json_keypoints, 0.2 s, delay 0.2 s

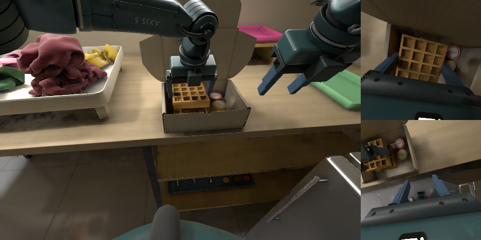R 395 -236 163, 41 0 -91, 0 -100 0, 58. L 528 -63 74, 31 1 -95, 3 -100 0, 105. Base. Head -4 42. Camera 113 -6 338, 74 -5 -67, -7 -100 0
{"right": {"points": [346.1, -235.4, 272.5, 394.9, -196.6, 162.8, 394.9, -274.4, 162.8]}, "left": {"points": [491.1, -63.8, 188.2, 530.1, -125.4, 74.2, 526.5, -0.6, 74.0]}, "base": [0.0, 0.0, 0.000], "head": [-0.071, 0.732]}

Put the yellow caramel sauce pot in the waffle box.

{"right": {"points": [346.2, -235.4, 272.3, 395.0, -196.6, 162.6, 395.0, -274.4, 162.7]}, "left": {"points": [491.2, -64.1, 172.2, 530.1, -123.1, 58.2, 526.8, -3.4, 58.0]}, "base": [0.0, -0.1, 0.000]}
